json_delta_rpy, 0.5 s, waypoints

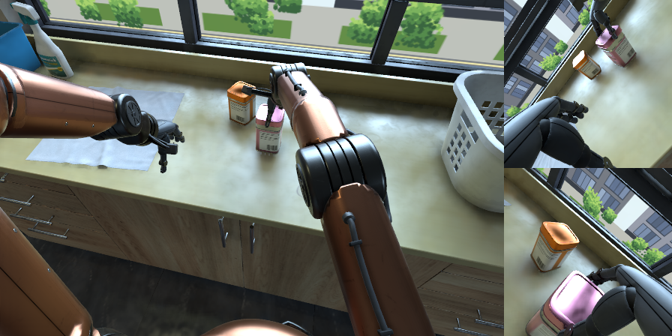R 691 107 977, 2 21 -98, 100 -3 2, 78, tips 12 -4 104, 20 86 105, 5 86 106, -8 36 47. L 456 302 1008, 0 0 -100, -100 0 0, 81, tips 13 10 103, 18 -89 104, 3 -89 105, -11 -90 102. Camera 56 18 1483, 63 15 -76, 22 -97 0

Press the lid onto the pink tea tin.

{"right": {"position": {"x": -0.1, "y": 0.0, "z": -5.7}, "grip": 0.78, "thumb": {"thumb_x": 0.4, "thumb_y": 13.6, "thumb_z": 1.4}, "index": {"index_x": -0.7, "index_y": -7.7, "index_z": 1.8}, "middle": {"middle_x": 0.0, "middle_y": -6.1, "middle_z": 0.5}, "ring": {"ring_x": 0.0, "ring_y": 1.0, "ring_z": -1.0}}, "left": {"position": {"x": -0.1, "y": -0.1, "z": 0.1}}}
